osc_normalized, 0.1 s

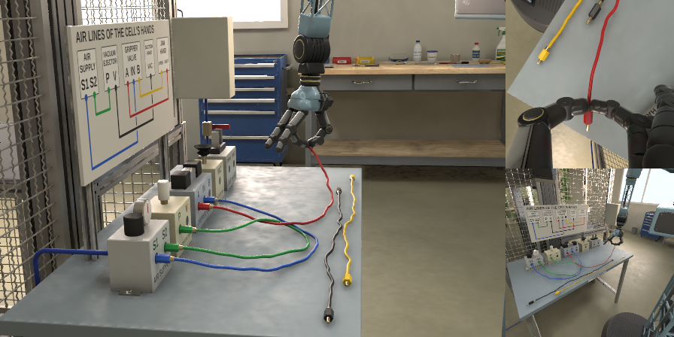R 469 -408 102, 5 5 -100, 94 35 7, 0, tips 0 -14 158, 30 114 166, 0 9 160, -30 115 165. Base. Camera 873 1393 493, -13 -96 -24, -99 14 -2

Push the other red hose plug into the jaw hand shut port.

[0.078, 0.002, 0.013, 0.010, -0.008, 0.198, 1.00, 0.000, 0.007, 0.000, 0.000, -0.008, 0.005, 0.000, -0.006, -0.006, 0.000, -0.008, 0.004, 0.000, 0.000, 0.000]
